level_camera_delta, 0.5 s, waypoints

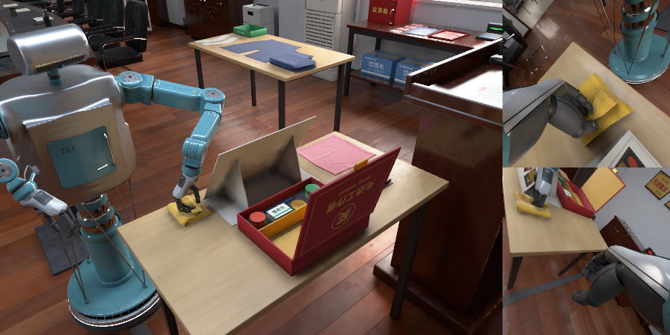R -578 712 836, 0 100 1, 96 0 -30, 35, tips 15 22 125, 21 72 125, 4 72 125. L -245 819 1073, 29 94 20, 78 -35 52, 22, tips 15 -28 124, 21 -65 125, 5 -64 124. Base. Camera 854, -3 53 85, 100 5 0

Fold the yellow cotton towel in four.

R500500500500500500501t500499500 L500501500500500500540t500513500i499474499m498473500 B500500500
